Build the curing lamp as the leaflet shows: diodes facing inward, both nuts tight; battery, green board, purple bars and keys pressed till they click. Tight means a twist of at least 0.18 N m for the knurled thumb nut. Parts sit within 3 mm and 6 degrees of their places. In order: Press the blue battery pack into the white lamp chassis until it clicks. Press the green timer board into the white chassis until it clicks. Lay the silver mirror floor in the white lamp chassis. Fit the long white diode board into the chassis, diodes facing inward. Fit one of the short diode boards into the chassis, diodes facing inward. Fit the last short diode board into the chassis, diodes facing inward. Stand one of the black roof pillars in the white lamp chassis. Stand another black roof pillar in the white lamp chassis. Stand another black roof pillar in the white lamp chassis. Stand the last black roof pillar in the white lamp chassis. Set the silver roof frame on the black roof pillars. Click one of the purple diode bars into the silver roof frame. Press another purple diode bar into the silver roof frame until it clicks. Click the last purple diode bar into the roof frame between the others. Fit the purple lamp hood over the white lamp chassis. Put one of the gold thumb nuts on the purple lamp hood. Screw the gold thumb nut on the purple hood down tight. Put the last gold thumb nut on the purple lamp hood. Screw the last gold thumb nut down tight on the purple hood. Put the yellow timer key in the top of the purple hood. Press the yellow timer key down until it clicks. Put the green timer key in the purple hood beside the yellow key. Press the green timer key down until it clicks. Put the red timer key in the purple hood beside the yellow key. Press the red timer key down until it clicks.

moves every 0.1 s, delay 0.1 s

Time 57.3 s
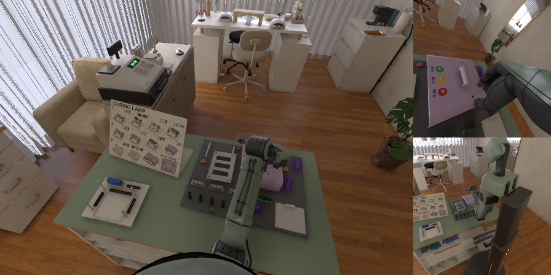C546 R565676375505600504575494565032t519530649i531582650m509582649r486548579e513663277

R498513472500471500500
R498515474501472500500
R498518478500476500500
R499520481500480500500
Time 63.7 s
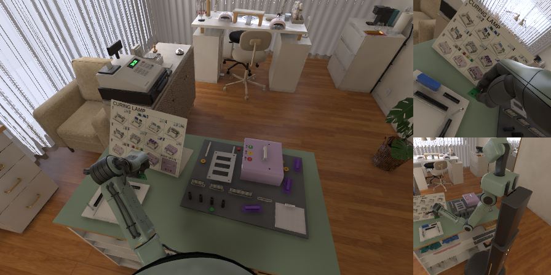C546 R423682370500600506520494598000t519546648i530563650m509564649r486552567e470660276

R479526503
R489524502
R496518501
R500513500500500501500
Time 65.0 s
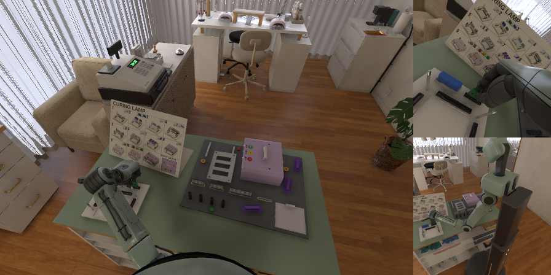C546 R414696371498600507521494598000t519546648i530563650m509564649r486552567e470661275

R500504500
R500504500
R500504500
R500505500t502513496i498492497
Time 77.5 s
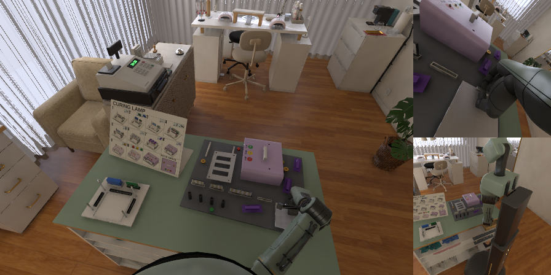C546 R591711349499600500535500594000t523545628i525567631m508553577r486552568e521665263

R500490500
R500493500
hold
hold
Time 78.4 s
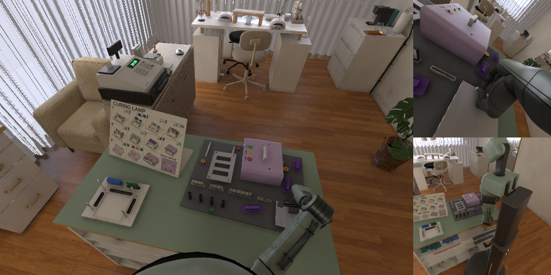C546 R591709349499600500535500594000t522545628i525567631m508554577r486552567e521664263

Re498486499
Re498483499
Re498482499
Re498482499
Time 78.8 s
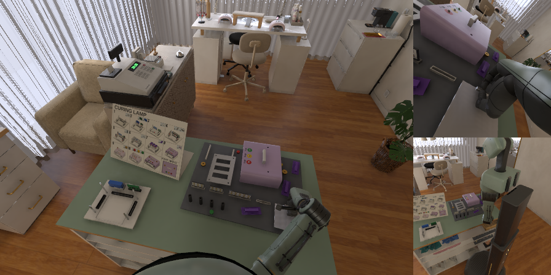C546 R591716349499600500535500594000t522545628i525567631m508554577r486552567e521664263

Re499482499
Re499484500
R500499500e499487500
Re499491500
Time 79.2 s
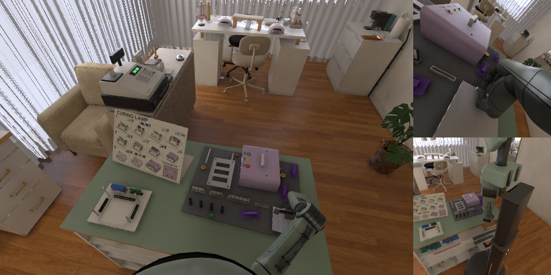C546 R591724349499600500535500594000t522545628i525567631m508554577r486552567e520665263

hold
hold
hold
hold
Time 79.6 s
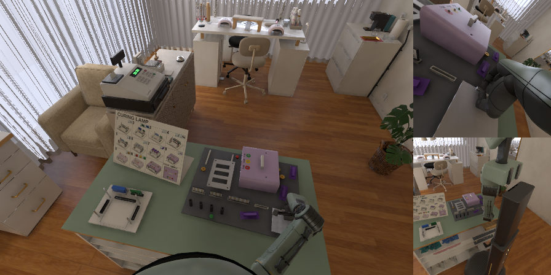C546 R591725349499600500535500594000t522545628i525567631m508554577r486552567e520665262

hold
R499494500
R498489499
R494484499
R488480499
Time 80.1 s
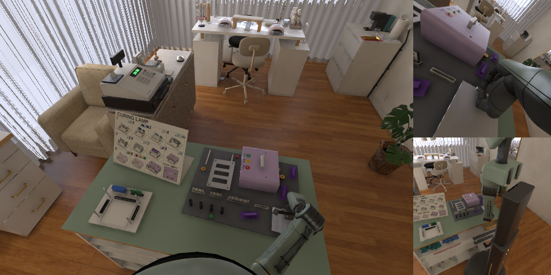C546 R590722349499600500535500594000t522545628i525567631m508554577r486552567e519666262

R480477499
R472476499
R463477498499500500500t502507498m500500499
R455478498
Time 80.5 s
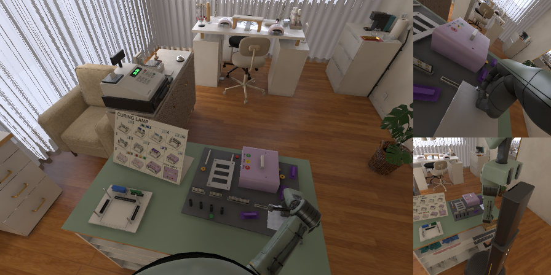C546 R580712348500600500535500594000t522545628i525567631m508554577r486552567e512668257

R450480497
R447482497
R445484497
R444486497500499501500
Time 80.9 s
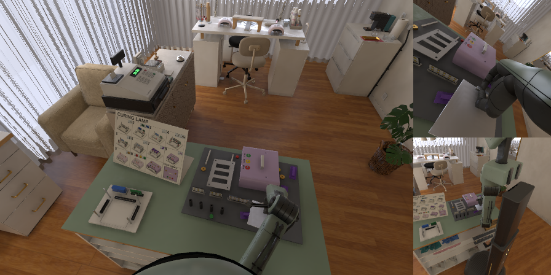C546 R558703347501600500536500593000t523545629i525567631m508554576r486552567e502670249

R444489497500498501500
R444491497500498501500
R443492497500497501500
R444494497499496501500
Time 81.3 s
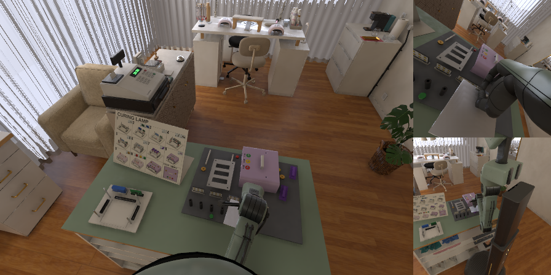C546 R533698345501600500534500594000t523545629i525567631m508554576r486552567e496670239

R444495497499495501500
R444496497500494502500
R444497496500492502500
R444498497500491501500
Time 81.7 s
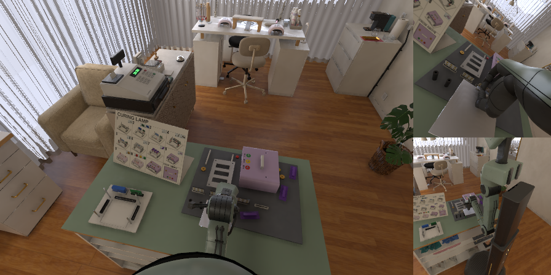C546 R509696344500600500526500597000t523545629i525567631m508554576r486552567e497669233

R445500497500489501500
R446500497500487501500
R448500498500485501500
R450500498500483502500
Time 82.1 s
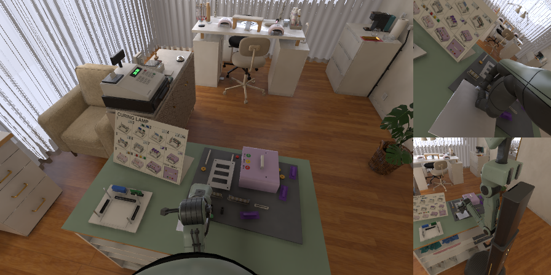C546 R485695342501600500509500600000t524545629i525567631m508554576r486552567e500669232

R451501498500481502500
R452501498500479501500
R454500498500477501500
R456500498500476502500
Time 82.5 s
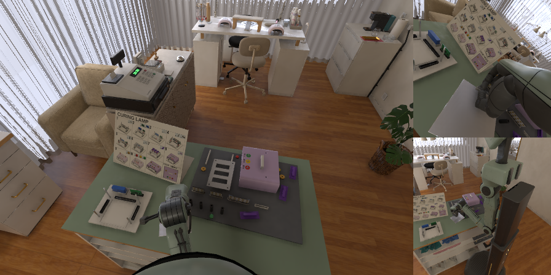C546 R464696341501600501480499598000t524545629i525567631m508554576r486552567e500670237

R459500498500475502500
R461500498501474502500
R463500498501472502500
R465500498500471501500
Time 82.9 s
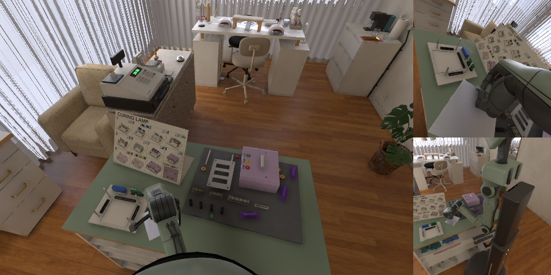C546 R446696339499600502445498583000t524545629i525567631m508554576r486552567e498670243

R467500499500471501500
R468500500500470502500
R469500500500469502500
R470500499500469502500
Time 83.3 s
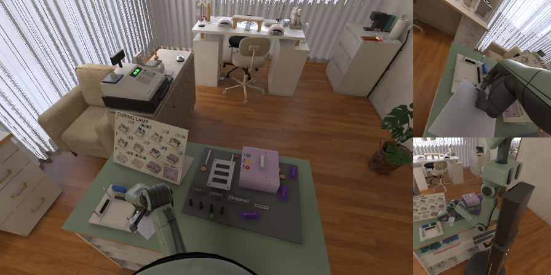C546 R431696338498600502414497551000t524545629i525567631m508554576r486552567e493669254

R472500499499469502500
R473499500499468502500
R474499500500468502500t500507497i501491495
R475500500500468502500
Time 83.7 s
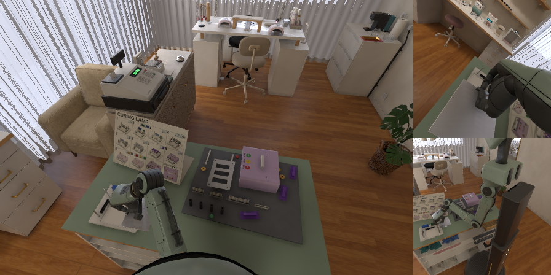C546 R419696337496600500400496505000t524545629i525567631m508554576r486552567e486666269

R476500500499467501500
R477500500499467501500
R478501500499467502500
R478503500499467502500
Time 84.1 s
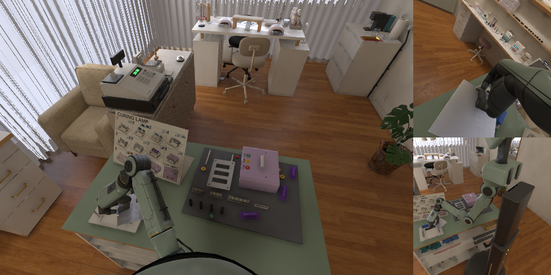C546 R408696337495600497410495457000t523545629i525567631m508554576r486552567e475658284

R480504500499469501500
R481506500499470500500
R483508500500472501500
R486509500500476501500
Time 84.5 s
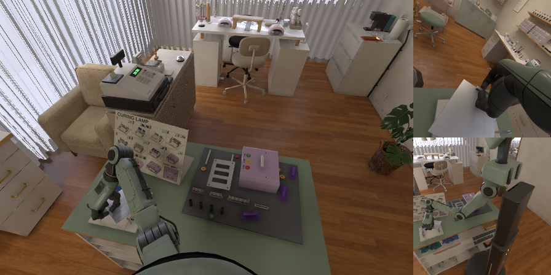C546 R399700336496600493445492417000t523545629i525567631m508554576r486552567e462646297

R488510499500479500500
R490510499500483500500
R493512500500488500500
R496513500500492500500
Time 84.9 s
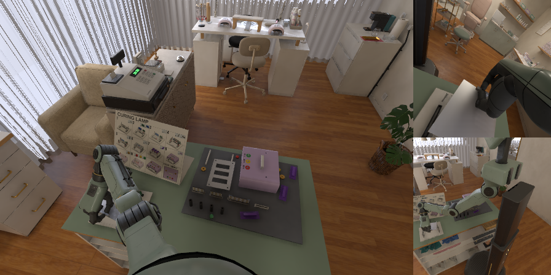C546 R395704336498600492467491406000t523545629i525567631m508554576r486552567e452635304

R498512500500495500500
R500509500
R500504500
hold
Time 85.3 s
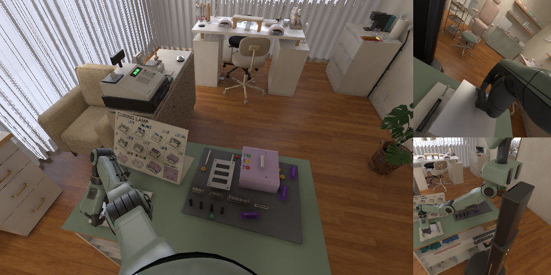C546 R394709336498600491473491404000t523545629i525567631m508554576r486552567e449631306

hold
hold
R500501500
R500505500e501507499
